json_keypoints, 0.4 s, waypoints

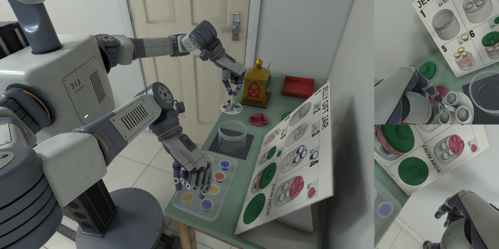R 471 -198 153, -8 -38 -92, 98 -22 0, 27, tips 15 17 124, 15 76 125, 6 44 75, -10 40 66, -21 40 60. L 540 218 179, 0 -1 -100, -100 -3 0, 0, tips 15 -42 124, 16 -56 125, 7 -45 63, -10 -43 56, -22 -42 51. Base. Camera 567 -510 602, -22 76 -61, 97 22 -8
{"right": {"points": [480.7, -152.7, 263.3, 447.8, -193.1, 152.7, 494.2, -203.4, 152.9], "thumb": [15.2, 17.5, 124.5], "index": [14.9, 76.4, 125.2], "middle": [6.1, 43.6, 74.5], "ring": [-10.0, 40.0, 65.8], "little": [-21.3, 39.6, 59.6]}, "left": {"points": [540.4, 219.2, 299.3, 530.0, 217.8, 179.3, 550.0, 218.3, 179.2], "thumb": [15.0, -41.6, 124.1], "index": [16.2, -56.4, 125.3], "middle": [6.6, -44.9, 62.5], "ring": [-9.8, -42.7, 55.7], "little": [-21.8, -41.5, 50.5]}, "base": [0.0, 0.0, 0.000]}

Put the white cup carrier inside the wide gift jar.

{"right": {"points": [480.6, -152.8, 263.3, 447.8, -193.2, 152.6, 494.1, -203.5, 152.8], "thumb": [15.2, 18.2, 124.4], "index": [14.4, 76.5, 125.1], "middle": [6.0, 43.7, 74.0], "ring": [-10.1, 40.2, 66.4], "little": [-21.0, 39.6, 59.3]}, "left": {"points": [545.5, 178.3, 299.3, 535.2, 175.0, 179.4, 554.3, 180.8, 179.3], "thumb": [17.0, -57.1, 118.1], "index": [18.1, -40.9, 119.2], "middle": [6.5, -44.9, 62.5], "ring": [-10.0, -42.7, 55.6], "little": [-21.4, -41.3, 50.8]}}
